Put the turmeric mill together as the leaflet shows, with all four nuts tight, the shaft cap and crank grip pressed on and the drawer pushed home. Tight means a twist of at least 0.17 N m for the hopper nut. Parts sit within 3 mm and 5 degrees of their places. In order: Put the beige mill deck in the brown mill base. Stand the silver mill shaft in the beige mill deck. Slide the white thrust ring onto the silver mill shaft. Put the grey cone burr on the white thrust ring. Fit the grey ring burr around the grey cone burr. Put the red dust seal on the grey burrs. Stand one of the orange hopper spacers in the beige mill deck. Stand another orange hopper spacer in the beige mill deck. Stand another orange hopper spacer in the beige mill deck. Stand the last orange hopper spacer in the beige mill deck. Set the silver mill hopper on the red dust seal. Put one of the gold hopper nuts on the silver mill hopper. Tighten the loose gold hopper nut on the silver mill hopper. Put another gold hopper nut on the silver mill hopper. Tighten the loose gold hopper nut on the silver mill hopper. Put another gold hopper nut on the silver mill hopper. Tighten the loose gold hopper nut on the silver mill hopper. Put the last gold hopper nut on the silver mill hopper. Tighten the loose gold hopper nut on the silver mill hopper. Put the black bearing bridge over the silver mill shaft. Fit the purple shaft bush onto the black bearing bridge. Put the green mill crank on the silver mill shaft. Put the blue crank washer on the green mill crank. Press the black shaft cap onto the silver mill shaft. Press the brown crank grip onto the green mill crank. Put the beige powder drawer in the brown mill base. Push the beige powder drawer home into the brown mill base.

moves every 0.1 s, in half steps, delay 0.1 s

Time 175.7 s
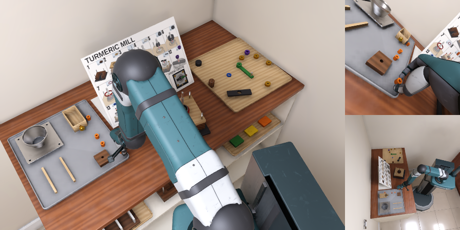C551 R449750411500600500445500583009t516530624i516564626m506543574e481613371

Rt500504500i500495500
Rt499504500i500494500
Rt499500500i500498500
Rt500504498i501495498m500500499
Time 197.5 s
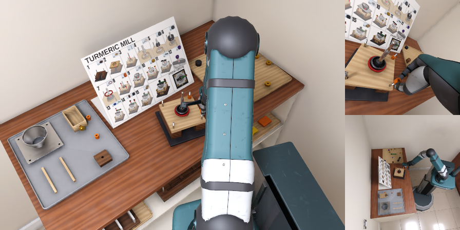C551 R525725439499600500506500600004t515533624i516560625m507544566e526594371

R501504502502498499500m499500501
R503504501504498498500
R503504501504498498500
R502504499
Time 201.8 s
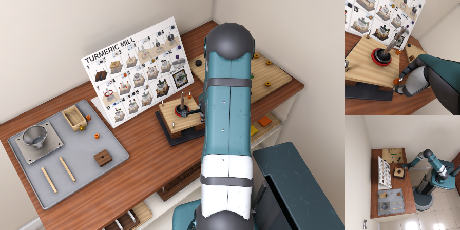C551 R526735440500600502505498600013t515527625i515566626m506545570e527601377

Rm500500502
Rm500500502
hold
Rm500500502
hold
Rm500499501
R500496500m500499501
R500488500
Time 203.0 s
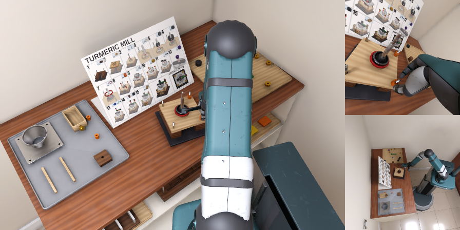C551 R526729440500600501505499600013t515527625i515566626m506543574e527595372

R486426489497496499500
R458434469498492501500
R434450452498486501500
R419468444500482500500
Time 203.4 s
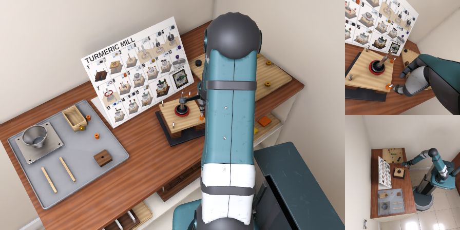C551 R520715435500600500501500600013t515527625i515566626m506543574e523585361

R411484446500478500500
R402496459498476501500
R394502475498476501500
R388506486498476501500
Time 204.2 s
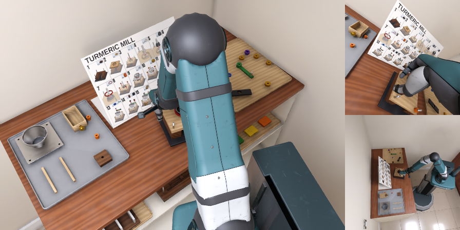C551 R479713424501600500467500594013t515527625i515566626m506543574e505584357

R387512493500478500500
R386516496498478501500
R389522501501480502500
R393530508501484502500
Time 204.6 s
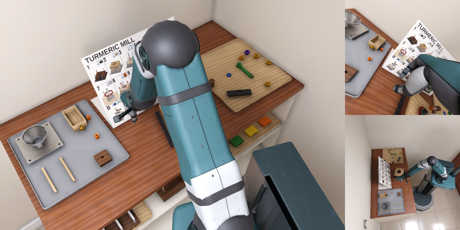C551 R456716424501600500452501588013t515527625i515566626m506543574e494590359

R396536516501486502500
R400542518500486500500
R410546518501488502500
R426554512501492502500
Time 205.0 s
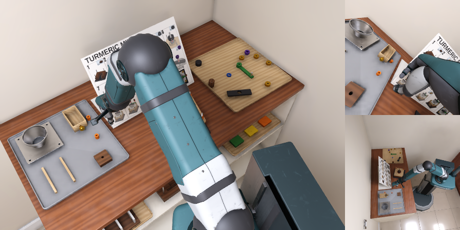C551 R435724427501600499442501582013t515527625i515566626m506543574e483602364

R445558507501494502500
R465560502501496502500
R481556498501496502500
R488546495
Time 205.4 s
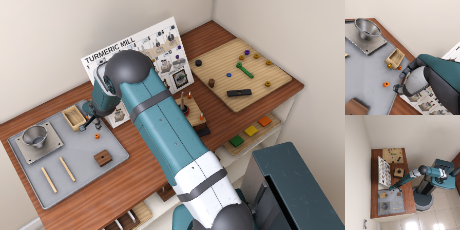C551 R425736428500600499439501579013t515527625i515566626m506543574e476613368

R493536495
R496524497
R498514501
hold
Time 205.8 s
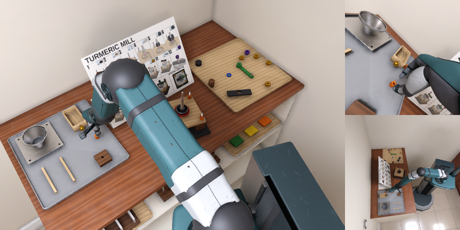C551 R424743428500600500438500579013t515527625i515566626m506543574e475618369

hold
hold
R499504498
R499508498500498500500
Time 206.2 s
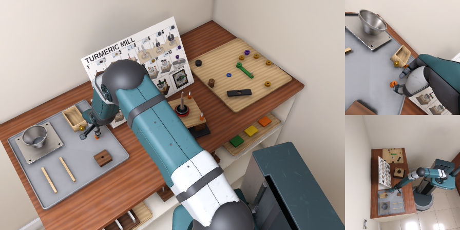C551 R423744428500600500438500579013t515527625i515566626m506543574e475618369

R501514497
R502516499
R502518499500500500500
R500516500
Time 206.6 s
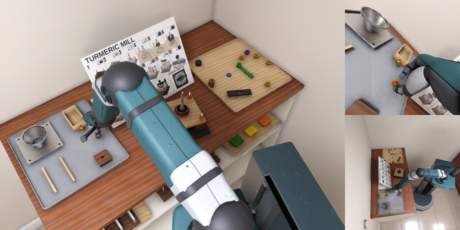C551 R424747427500600500438500578013t515527625i515566626m506543574e474621370

R500514500
R500512500
R500508500
R500504500
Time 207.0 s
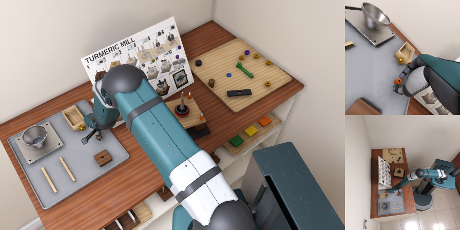C551 R424750427500600500438500578013t515527625i515566626m506543574e474623370

R500502500
hold
hold
Rt499506500i500495500
hold
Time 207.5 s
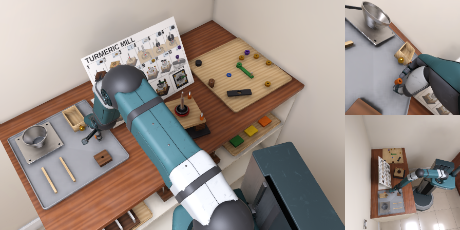C551 R424750428500600500438500578011t515528625i515565626m506543574e473623370

Rt500506500i501494500
Rt500505500i500494500
Rt500501500i500498500
Rt501504498i501495498
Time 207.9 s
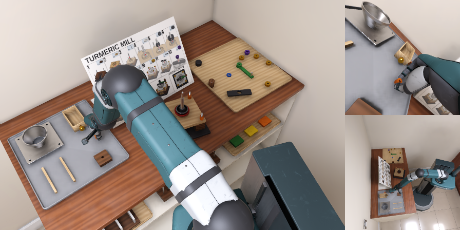C551 R424750428500600500438500578004t515533625i515561626m506543574e473623370

Rt501509497i501492497m500500497
Rt501510497i501491497
Rt501510497m500500497
Rm500500497
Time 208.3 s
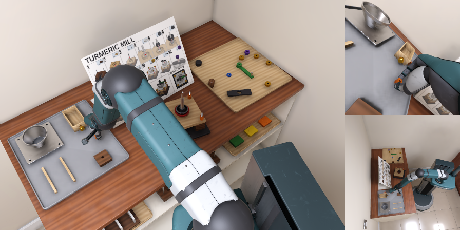C551 R424750427500600500438500578003t515534624i516560625m506544571e473623370

Rm500500497
Rt500508498m500500497
hold
Rm500500497
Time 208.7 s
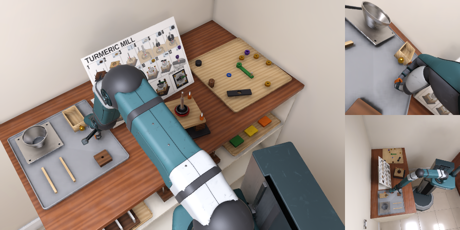C551 R424750428500600500438500578003t516534624i516560625m506544568e473623370

hold
R499496498
R499488498m500500497
R501476497
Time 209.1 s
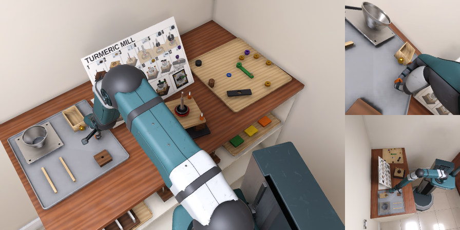C551 R423749427500600500438500578003t516534624i516560625m507544566e474622370

R502464499
R506454499i502491497m500501498
R514442502500502500500
R530434507500506500500
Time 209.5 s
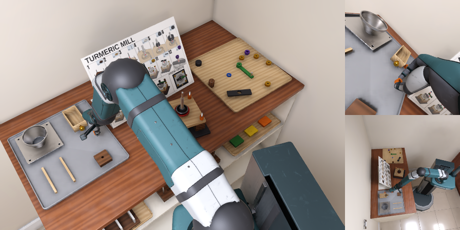C551 R425740427500600500438500579003t516534624i516560625m507545563e476614368

R552434515500510500500
R568438520500512500500
R576440523500514500500
R579444525499514498500
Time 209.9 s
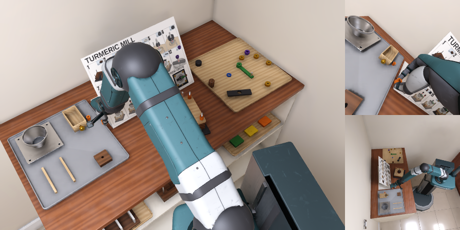C551 R438726431499600501445499584003t515534624i516559625m507545562e485602366

R580450527499516498500
R583462533499516498500
R585472541500518500500
R587482546500520500500
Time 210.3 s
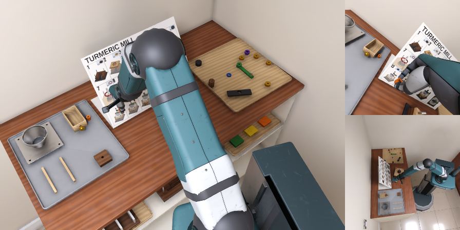C551 R455717437500600500456499590003t515534624i516559625m507545562e495595365

R588488548500520500500
R586492547500518500500
R585494545500518500500
R581500542500516500500
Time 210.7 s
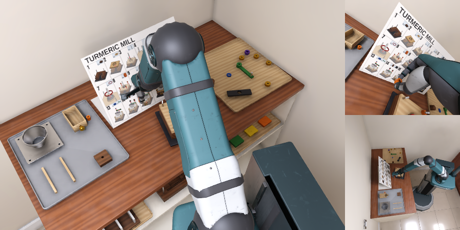C551 R472715447499600500469500595003t515534624i516559625m507545562e503594368

R573508540500514500500
R560518535500512500500
R546526526500510500500
R533530517500506500500
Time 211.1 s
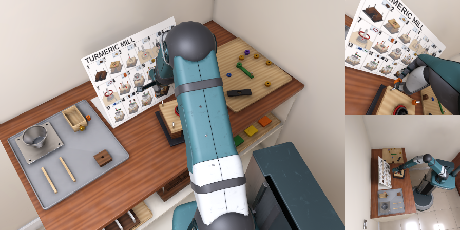C551 R485719454499600500478500598003t515534624i516559625m507545562e508598373

R520532508
R508526503
R503518501
R501510502
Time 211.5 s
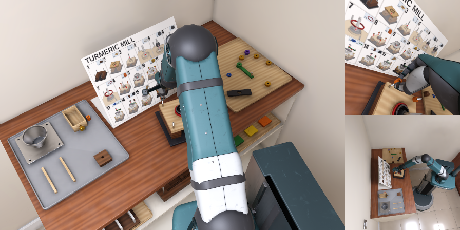C551 R487724456500600500479500598003t515534624i516559625m507545562e509602375

R502504499500500500500
hold
hold
hold
R500502500
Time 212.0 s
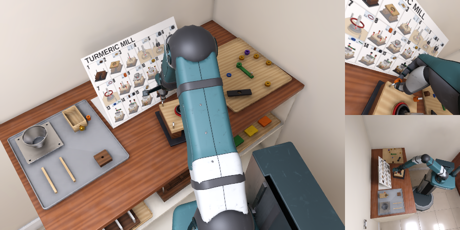C551 R487725455500600500479500598003t515534624i516559625m507545562e509602376

R500504500502498499500
R499506498
R499506498502498499500
R500504500502498499500
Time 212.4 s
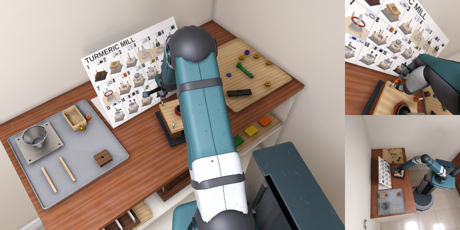C551 R487726455500600501478499598003t515534624i516559625m507545562e508603376

R500504500
hold
R500502500
R500502500
